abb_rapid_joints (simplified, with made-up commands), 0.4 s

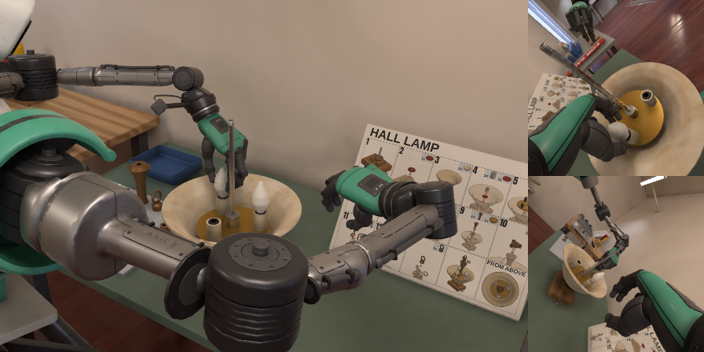R joints 83 83 -82 86 160 -69 -108, 491 -340 992, 34 47 -81, 0 87 50, 28, tips 15 25 124, 24 68 125, 6 69 125, -10 40 66, -21 39 60. L joints 86 30 -81 87 99 -61 -33, 512 -17 919, 0 1 -100, -10 100 1, 35, tips 15 -21 124, 24 -71 126, 7 -71 126, -10 -40 66, -22 -40 59. Torso joints 237. Base. Camera -200 -813 1504, 64 61 -47, 69 -72 1
T_ROB_R: MoveAbsJ [83.1,83.2,-82.4,85.6,159.7,-69.5,-108.4], v10, fine, tool0;
T_ROB_R: g_MoveTo 28.1;
T_ROB_R: Set_thumb [15.0,25.1,124.1];
T_ROB_R: Set_index [23.9,67.7,125.1];
T_ROB_R: Set_middle [6.2,68.5,125.3];
T_ROB_R: Set_ring [-9.7,39.9,65.9];
T_ROB_R: Set_little [-21.1,38.7,59.9];
T_ROB_L: MoveAbsJ [86.0,30.1,-81.0,87.4,98.5,-61.2,-32.6], v10, fine, tool0;
T_ROB_L: g_MoveTo 35.1;
T_ROB_L: Set_thumb [15.2,-21.0,124.5];
T_ROB_L: Set_index [23.8,-71.2,125.9];
T_ROB_L: Set_middle [6.6,-70.9,125.7];
T_ROB_L: Set_ring [-9.7,-40.2,65.6];
T_ROB_L: Set_little [-21.7,-39.5,59.1];
Set_torso [237.0];
Set_base [0.0,0.0,0.0];

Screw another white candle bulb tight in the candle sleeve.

T_ROB_R: MoveAbsJ [83.1,83.2,-82.4,85.5,159.7,-69.5,-108.4], v10, fine, tool0;
T_ROB_R: g_MoveTo 28.5;
T_ROB_R: Set_thumb [15.1,24.9,124.1];
T_ROB_R: Set_index [23.9,67.3,125.0];
T_ROB_R: Set_middle [6.2,68.6,125.3];
T_ROB_R: Set_ring [-9.7,39.9,65.8];
T_ROB_R: Set_little [-20.8,38.6,60.0];
T_ROB_L: MoveAbsJ [80.5,27.0,-73.7,76.5,111.6,-69.7,-60.8], v150, fine, tool0;
T_ROB_L: g_MoveTo 14.2;
T_ROB_L: Set_thumb [15.3,-26.2,124.5];
T_ROB_L: Set_index [23.8,-62.4,125.9];
T_ROB_L: Set_middle [6.6,-65.0,125.7];
T_ROB_L: Set_ring [-9.7,-40.3,65.2];
T_ROB_L: Set_little [-21.5,-39.5,59.2];
